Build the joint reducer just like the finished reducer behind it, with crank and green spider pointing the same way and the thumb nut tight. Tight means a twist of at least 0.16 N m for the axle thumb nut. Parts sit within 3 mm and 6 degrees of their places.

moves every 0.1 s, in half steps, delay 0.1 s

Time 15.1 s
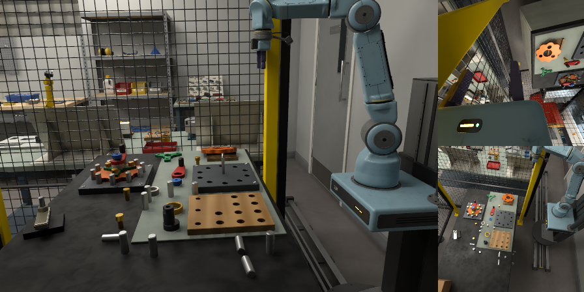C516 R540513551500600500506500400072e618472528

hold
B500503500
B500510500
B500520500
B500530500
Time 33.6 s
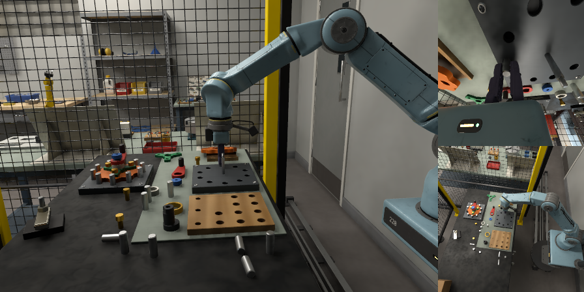C516 R500574464500600500506500400015e573489449

hold
hold
hold
R500496500
R499492497
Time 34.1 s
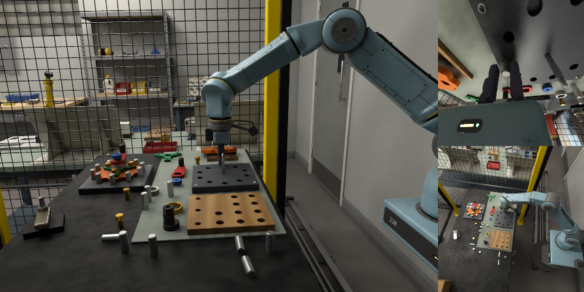C516 R500574464500600500506500400020e573489449

R499482497
R497474497500500500504
R490466492
R477466486499500504500
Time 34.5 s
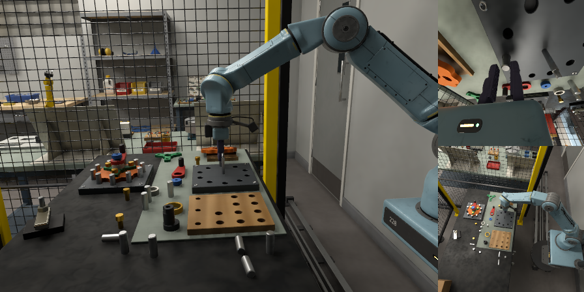C516 R499570463500600500506500400022e574488448

R460472474500500506500
R449480463499500508500
R444488453499500508500
R447494450499500508500
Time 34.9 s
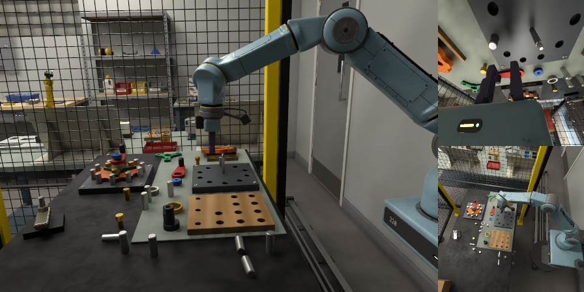C516 R490564457495600500506500400024e570491445

R451498445499500508504
R455502440499500508500
R462506438500500506500
R465508437500500506500
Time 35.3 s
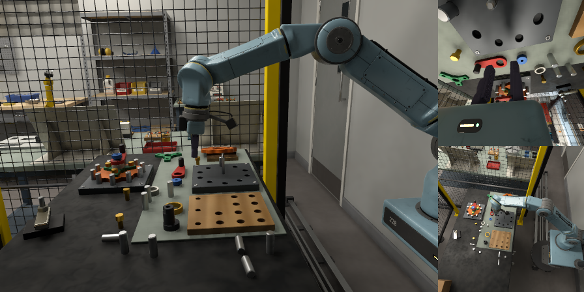C516 R480564445489599499506500400028e565497438

R465512435500502506500
R468514434500500506500
R470514435500500506500
R472514442498500506503
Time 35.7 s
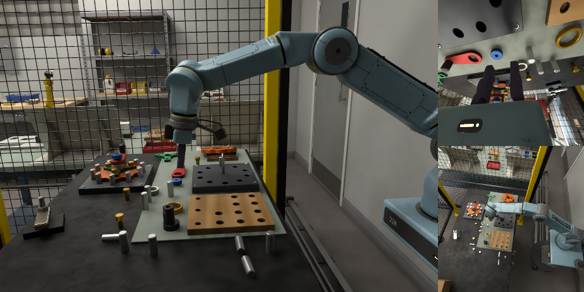C516 R473567430485599499506500400028e560502431

R478522454499500504500
R484530467
R491532482499500502496
R498528495
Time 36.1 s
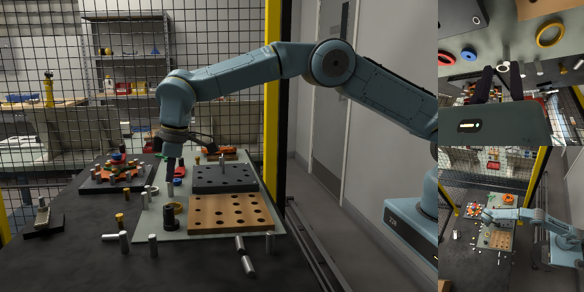C516 R469572421483599499506500400031e557508427

R500520500
R500512500
R500506500
hold
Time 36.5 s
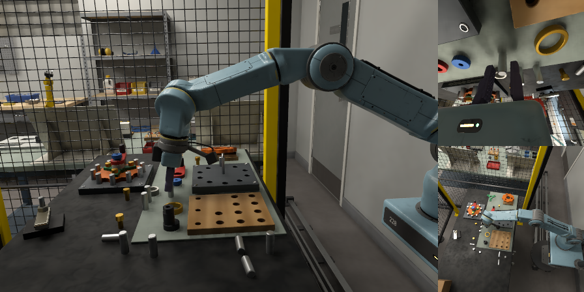C516 R468576421483598499506500400027e557508427

hold
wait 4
R499500502500500500503
R499500502500500500492
R499500504
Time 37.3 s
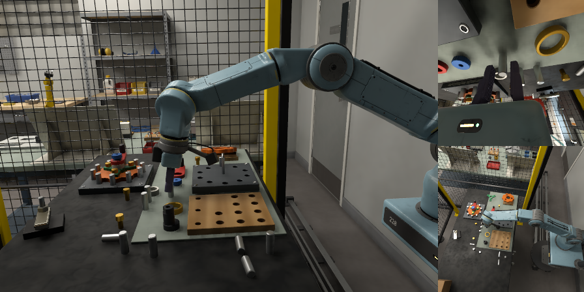C516 R468576421483598499506500400026e557508427

R500500506500500500492
R500502506
R501500504
R499500502
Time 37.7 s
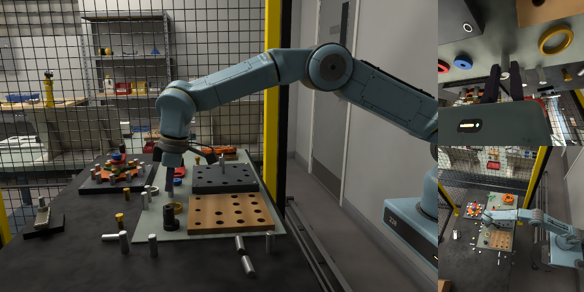C516 R468576422483598499506500400018e557508428

R499500502500500500482
hold
hold
hold
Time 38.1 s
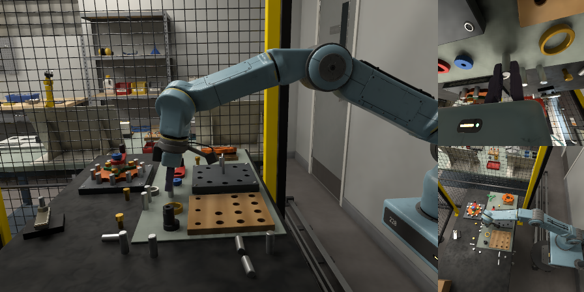C516 R468576423483598499506500400012e557508428

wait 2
R501496498
R501490498
R500482500
R500476500
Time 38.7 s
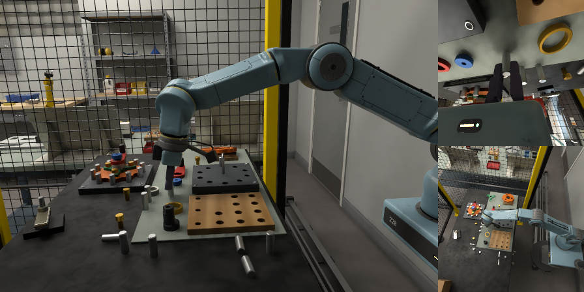C516 R468574422483598499506500400012e557508428

R504468501
R509462503
R526466509
R544476513
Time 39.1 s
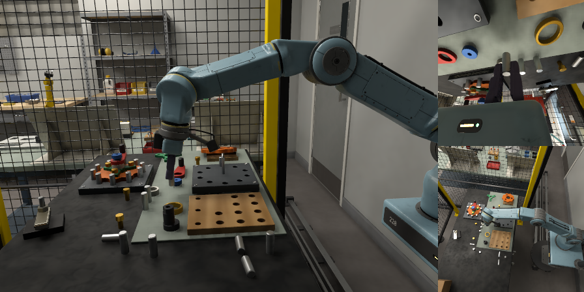C516 R471567423482598499506500400012e560502428

R561490515
R568498517
R570500518
R570498518
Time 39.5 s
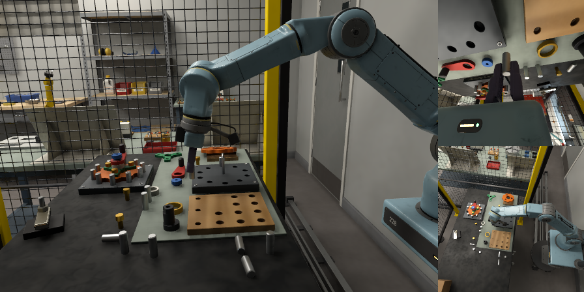C516 R485566427482598498506500400012e571489431

R568498517
R562500517
R552506514
R542512512
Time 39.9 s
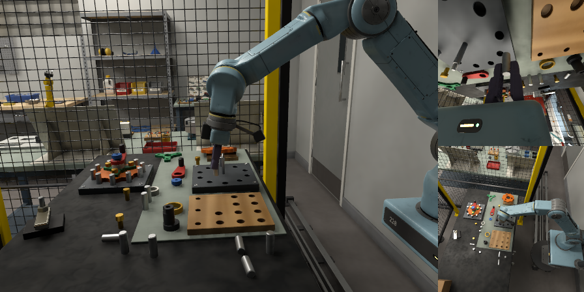C516 R498566430482598498506500400012e580480433

R525520507
R508522503
R501520498
R501512498
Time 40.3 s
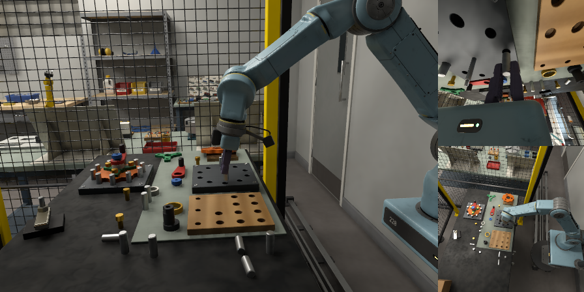C516 R501570431483598499506500400012e581479433

hold
hold
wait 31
R497500501
R497502501
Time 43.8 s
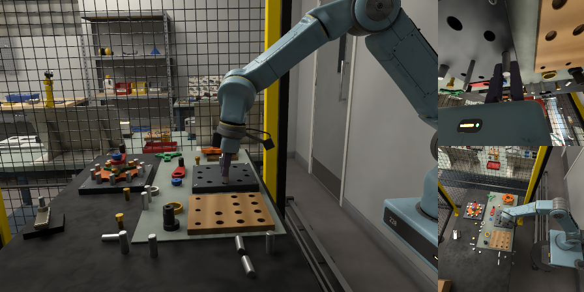C516 R502571431483598499506500400012e581479433

hold
hold
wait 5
R498500499
R497502501
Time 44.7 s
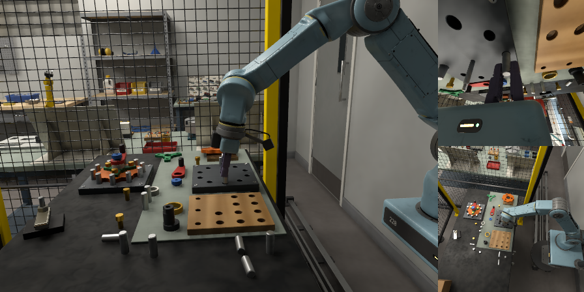C516 R501571431483598499506500400012e580480433

R499504502
R502504501
R500506500
R498506499
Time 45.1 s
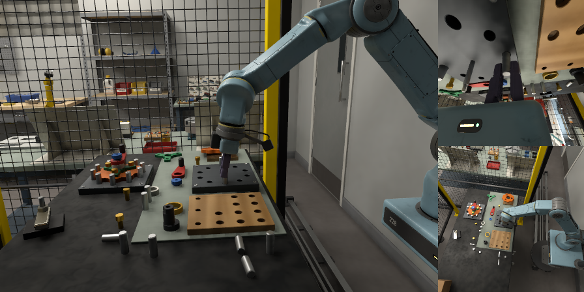C516 R501572431483598499506500400012e580480433

R498506499
R500506500
R500508500
R500506500
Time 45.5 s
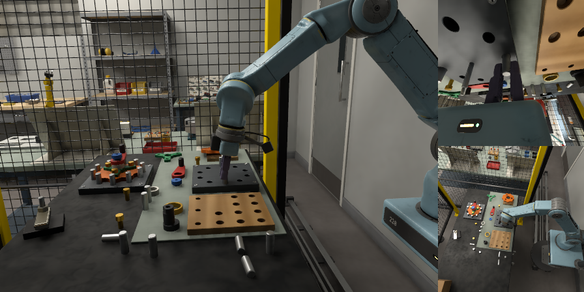C516 R501573431483598499506500400012e579481433

R500504500
hold
hold
hold
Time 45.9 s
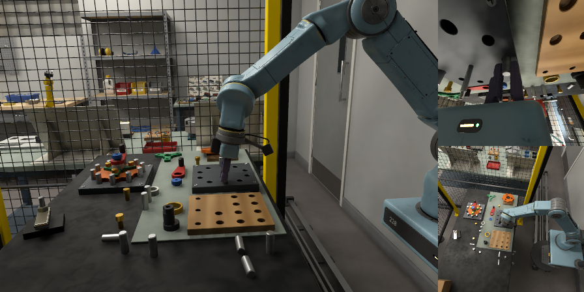C516 R501574431483598499506500400012e579481433

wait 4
R500500500500500500515
R500500500500500500508
hold
hold
